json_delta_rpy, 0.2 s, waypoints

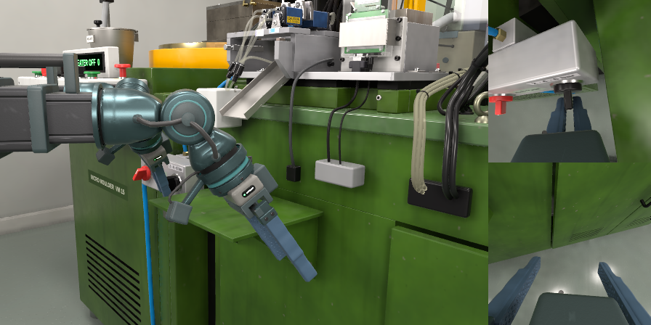R 568 -478 700, 49 -29 -82, -37 -92 11, 80. L 619 -52 702, 46 36 -81, 0 -91 -41, 9. Camera 158 -862 946, 63 75 -20, 76 -64 1

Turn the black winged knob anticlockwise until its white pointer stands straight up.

{"right": {"position": {"x": 0.3, "y": 0.1, "z": -0.6}}, "left": {"position": {"x": -1.0, "y": -1.0, "z": -2.0}, "rotation": {"roll": -6.9, "pitch": -3.5, "yaw": -1.5}, "grip": 0.08}}
